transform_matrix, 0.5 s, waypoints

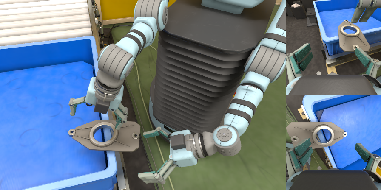R 555 -168 522, 13 -31 -94, 47 -82 34, 120. L 555 -6 459, 42 -79 -44, -89 -47 0, 120. Camera 799 131 1011, -59 -34 -73, -51 86 1
right matrix: 0.876 0.465 0.129 0.555 0.481 -0.819 -0.314 -0.168 -0.040 0.337 -0.941 0.522; gripper: 0.120
left matrix: 0.210 -0.885 0.415 0.555 -0.392 -0.465 -0.794 -0.006 0.896 0.004 -0.444 0.459; gripper: 0.120

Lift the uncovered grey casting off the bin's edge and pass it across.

right matrix: 0.002 0.992 0.126 0.555 0.950 0.037 -0.311 -0.169 -0.313 0.120 -0.942 0.522
left matrix: 0.155 -0.886 0.437 0.538 -0.283 -0.464 -0.840 -0.093 0.947 0.006 -0.323 0.469
